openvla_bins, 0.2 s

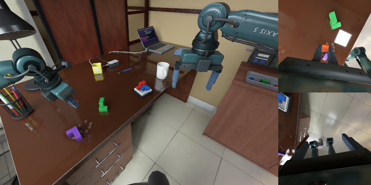R 189 -27 430, 0 78 62, 99 8 -11, 110. L -265 45 482, 15 61 78, 85 32 -41, 19. Base. Camera 443, 0 -78 -62

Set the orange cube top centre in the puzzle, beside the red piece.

128 128 128 128 128 128 255 128 128 128 128 128 128 0 154 103 144
